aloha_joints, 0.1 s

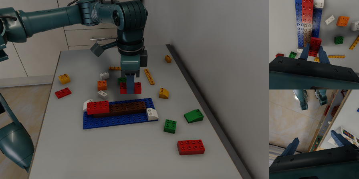R joints 114 17 -68 94 -63 115 -92, 351 -34 285, 0 0 -100, 0 100 0, 110. L joints 44 87 -29 104 91 -105 65, 366 476 94, 0 1 -100, -75 66 0, 30. Torso joints 257. Base. Camera 691 183 463, -54 52 -66, 68 73 2
[0.772, 1.511, -0.505, 1.821, 1.587, -1.840, 1.132, 0.28, 1.985, 0.294, -1.186, 1.642, -1.094, 2.007, -1.606, 1.00, 0.257, 0.000, 0.000, 0.000]

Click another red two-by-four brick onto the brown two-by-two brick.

[0.804, 1.438, -0.496, 1.866, 1.571, -1.902, 1.326, 0.19, 1.985, 0.294, -1.186, 1.641, -1.094, 2.007, -1.606, 1.00, 0.257, 0.000, 0.000, 0.000]
